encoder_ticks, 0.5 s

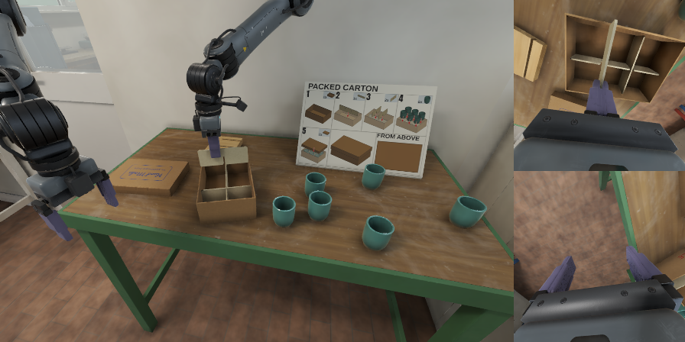R joints -26 13 -16 98 -12 -69 -16, 227 -199 132, 0 0 -100, -73 69 0, 94. L joints -22 29 -63 102 19 -66 -52, 65 99 137, 0 0 -100, 98 -20 0, 2. Torso joints 785. Base. Camera 679 31 484, -78 25 -57, 32 95 -2
1754,2195,1867,3164,1915,1258,1869,94,1798,2382,1328,3212,2259,1300,1459,2,785,0,0,2048

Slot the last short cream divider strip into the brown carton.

1754,2195,1867,3164,1915,1258,1869,94,1801,2350,1350,3137,2224,1345,1470,0,785,0,0,2048
